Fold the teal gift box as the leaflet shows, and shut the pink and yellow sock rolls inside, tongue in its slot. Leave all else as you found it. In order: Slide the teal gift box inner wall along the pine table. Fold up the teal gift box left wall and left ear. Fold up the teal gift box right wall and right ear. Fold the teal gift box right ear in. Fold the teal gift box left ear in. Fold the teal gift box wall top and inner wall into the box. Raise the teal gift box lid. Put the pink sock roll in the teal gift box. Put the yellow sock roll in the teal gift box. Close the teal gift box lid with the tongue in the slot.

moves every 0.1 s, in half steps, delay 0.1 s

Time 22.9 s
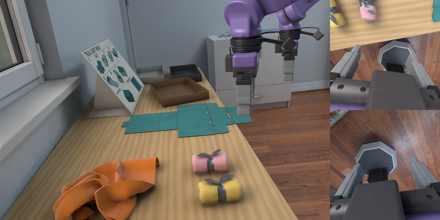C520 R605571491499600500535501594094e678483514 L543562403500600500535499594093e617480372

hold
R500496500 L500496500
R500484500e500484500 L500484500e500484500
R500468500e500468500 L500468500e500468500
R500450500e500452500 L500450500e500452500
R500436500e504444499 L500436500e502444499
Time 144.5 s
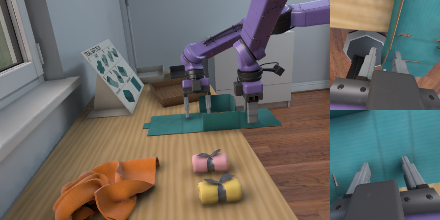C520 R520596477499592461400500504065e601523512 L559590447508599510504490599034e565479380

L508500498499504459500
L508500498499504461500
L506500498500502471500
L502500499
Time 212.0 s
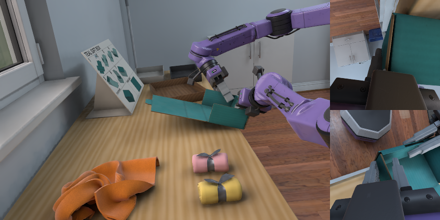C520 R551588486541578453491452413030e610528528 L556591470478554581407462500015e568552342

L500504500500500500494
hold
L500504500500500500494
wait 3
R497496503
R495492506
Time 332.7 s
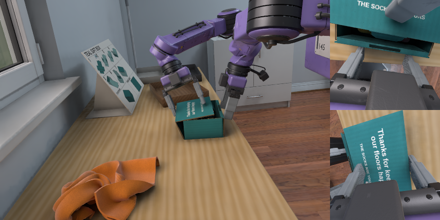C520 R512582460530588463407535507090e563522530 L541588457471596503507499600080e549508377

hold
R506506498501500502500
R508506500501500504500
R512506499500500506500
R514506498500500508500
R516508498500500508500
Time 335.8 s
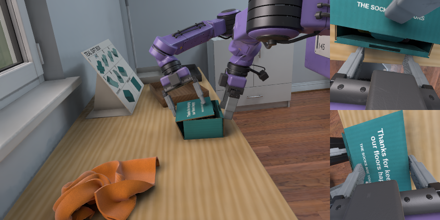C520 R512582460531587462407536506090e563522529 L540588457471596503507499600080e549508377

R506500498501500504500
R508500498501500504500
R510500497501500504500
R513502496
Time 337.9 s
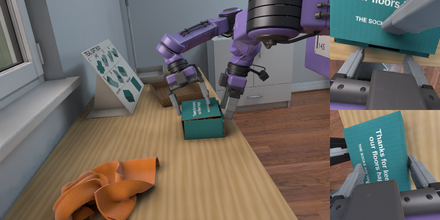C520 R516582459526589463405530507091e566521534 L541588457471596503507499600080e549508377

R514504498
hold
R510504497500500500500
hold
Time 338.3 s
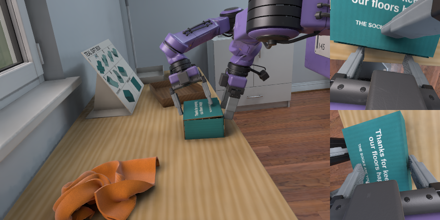C520 R517582459524590463404529507092e566521535 L541588457472596503507499600080e549508377

hold
hold
hold
R508504498500500500500
R508506498
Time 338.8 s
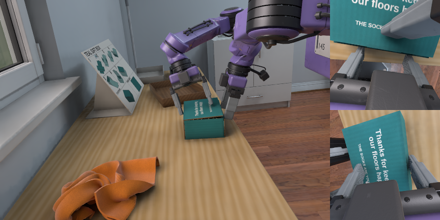C520 R518582459524590463404528507092e567521535 L541588457472596503507499600080e549508377

hold
R508506498500498500500
hold
hold
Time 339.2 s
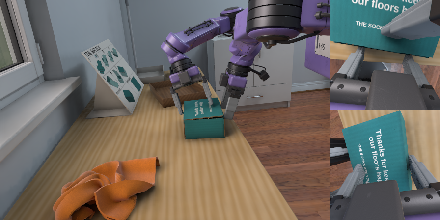C520 R518582459523590463404527507092e567521535 L541588457472596503507499600080e549508377

hold
hold
hold
hold
hold
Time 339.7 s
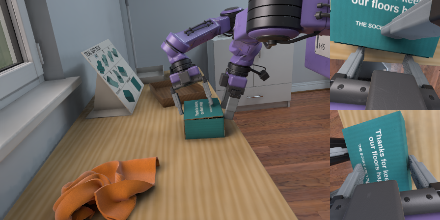C520 R518582459523590463404527507092e567521535 L541588457472596503507499600080e549508377

hold
hold
hold
hold
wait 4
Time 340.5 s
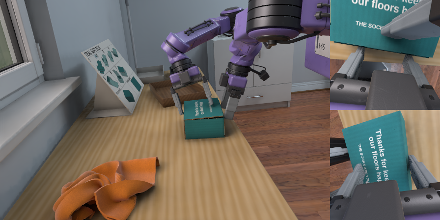C520 R518582459523590463404527507092e567521535 L541588457472596503507499600080e549508377

hold
hold
hold
hold
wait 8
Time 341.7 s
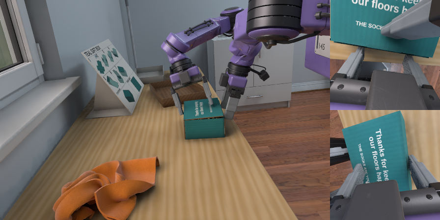C520 R518582459523590463404527507092e567521535 L541588457472596503507499600080e549508377

hold
hold
hold
hold
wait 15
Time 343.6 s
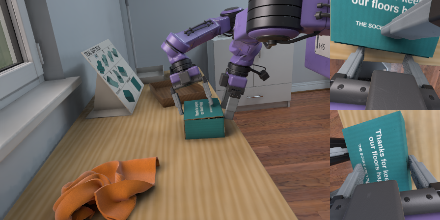C520 R518582459523590463404527507092e567521535 L541588457472596503507499600080e549508377

hold
hold
hold
hold
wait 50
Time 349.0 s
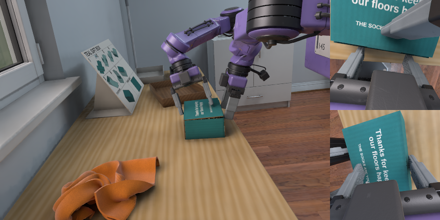C520 R518582459523590463404527507092e567521535 L541588457472596503507499600080e549508377

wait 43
R504504499499500498500
R501502498499500496500
R496500499500500494500
R492498500500500492500
R487496499500500492500
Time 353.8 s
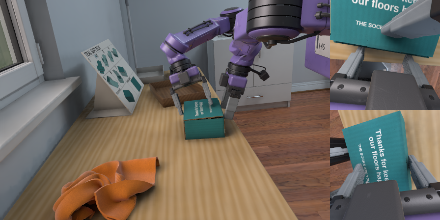C520 R517582459525590463405529507091e566521534 L541588457472596503507499600080e549508377

R487496499499500490500
R487496499499500490500
R489496499499500490500
R490496501499500490500
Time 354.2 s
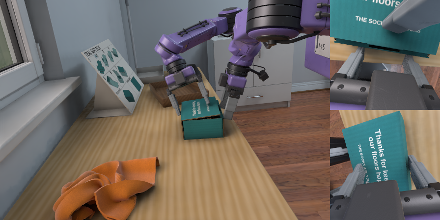C520 R515581459530588463406534507090e564521531 L540588457471596503507499600080e549508377

R492494500499500488500
R494494502499500490500e489508484
R496494501500500492500
R500496500
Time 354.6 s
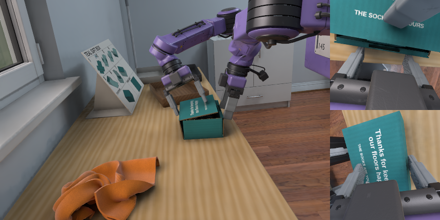C520 R514581459534586462408539507090e562521529 L540588457471596503507499600080e549508377

R502498499
R504500499499500498500
hold
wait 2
R504500499
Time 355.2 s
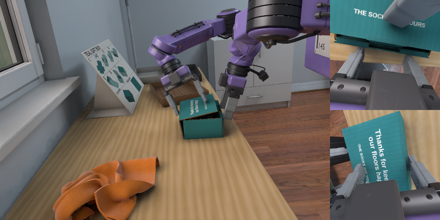C520 R514580460536585462409541507090e562522528 L540588457471596503507499600080e549508377

hold
R506498498
hold
R506498498
R504500501
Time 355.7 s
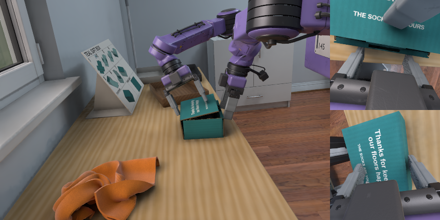C520 R514580459536585462409541506090e562522529 L540588457471596503507499600080e549508377

R504502501
hold
hold
hold
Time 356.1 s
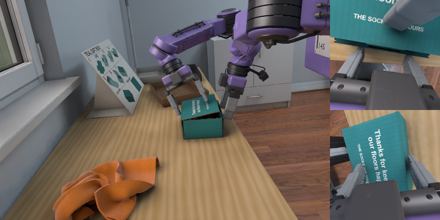C520 R515580459536585462409541507090e563522529 L540588457471596503507499600080e549508377

R502500499500500500500
R504502499501500502500
hold
R504502499501500504500
R504502499499500504500
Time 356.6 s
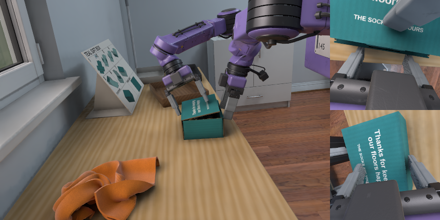C520 R515581459535586462409540507090e563522530 L540588457471596503507499600080e549508377

R504502499499500504500
R504502499499500504500
R504502499502500506500
R502502499502500506500
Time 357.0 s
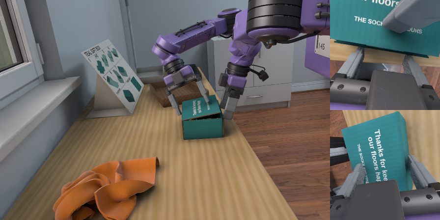C520 R516581459532587462407537507090e564522531 L540588457471596503507499600080e549508377

R502502499
hold
R502502499501500502500
hold
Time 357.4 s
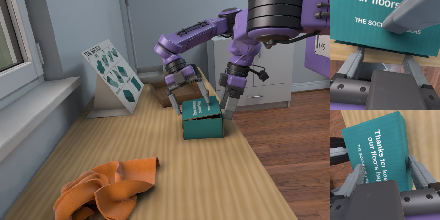C520 R516581459530588463407535507090e564522532 L540588457471596503507499600080e549508377

hold
hold
R500500500500500500500
R502500499499500502500
R502502499499500504500
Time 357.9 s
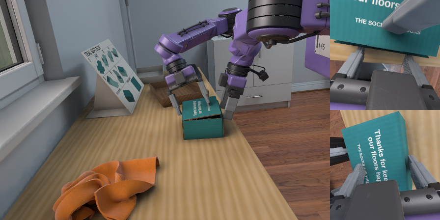C520 R516581459529588463406534507090e564521532 L540588457471596503507499600080e549508377

R502504501500500506500
R501504502500500508500
R501504502500500508500
R501506502501500510500
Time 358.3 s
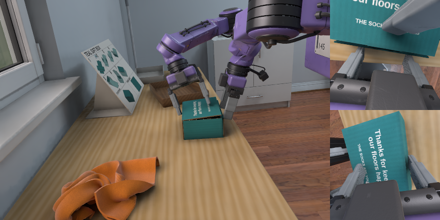C520 R516582459525589463405530507090e566521534 L540587457471596503507499600080e549508377

hold
R498508501502500508500
R498506501502500508500
hold
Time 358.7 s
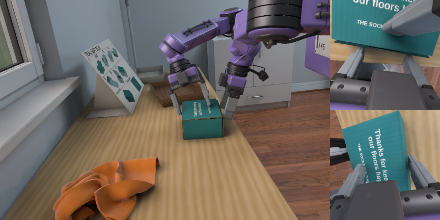C520 R516582460522590463404526507090e566521535 L540588457471596503507499600080e549508377

R499506498
hold
R499508498499500502500
hold
hold
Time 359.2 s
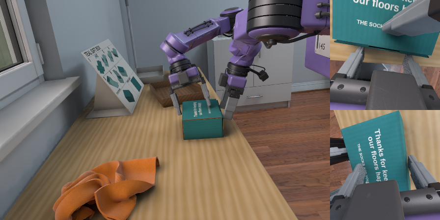C520 R516582460521591463403525507090e567521535 L540588457471596503507499600080e549508377

hold
R498506499501500502504
R496506499
R494504500
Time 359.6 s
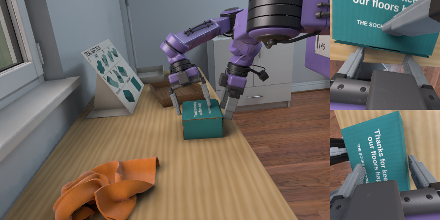C520 R516582459521591463403525507094e566521535 L540588457471596503507499600080e549508377

R492502500
R490500501 L500500500
R490496501 L502500499
R492490500 L508500500
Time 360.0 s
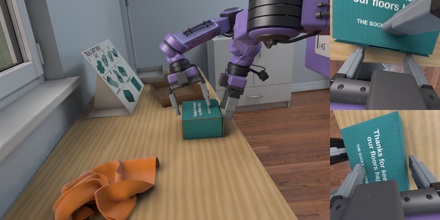C520 R515582460521591463403525507094e566521534 L540588457471596503507499600080e549508377

R492484500 L512500499
R492478500 L514500498
R494476500 L514500498
R496482499 L510500499
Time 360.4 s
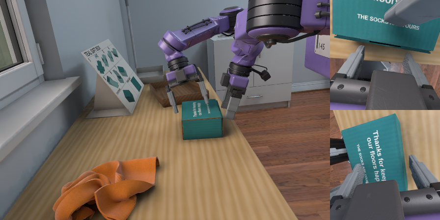C520 R514580460520591463403524507094e566520534 L542588457471596503507499600080e549508377

hold
hold
L502500499
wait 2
R500500500
